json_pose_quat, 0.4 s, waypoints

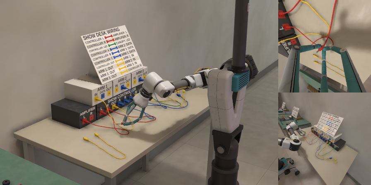R 576 -17 57, 46 18 -87, -77 56 -30, 7, tips 0 -20 197, -2 -1 197, -8 1 200. Base. Camera -568 1484 940, 54 -76 -35, -81 -58 1
{"arm": {"position": [0.576, -0.017, 0.057], "rotation": [0.253, -0.465, 0.847, -0.036], "gripper": 0.007, "thumb": [0.000, -0.020, 0.197], "index": [-0.002, -0.001, 0.197], "middle": [-0.008, 0.001, 0.200]}, "base": [0.000, 0.000, 0.000]}

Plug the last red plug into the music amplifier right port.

{"arm": {"position": [0.632, 0.003, 0.054], "rotation": [0.262, -0.328, 0.900, -0.120], "gripper": 0.026, "thumb": [0.000, -0.004, 0.192], "index": [-0.023, -0.014, 0.185], "middle": [0.023, -0.013, 0.185]}}
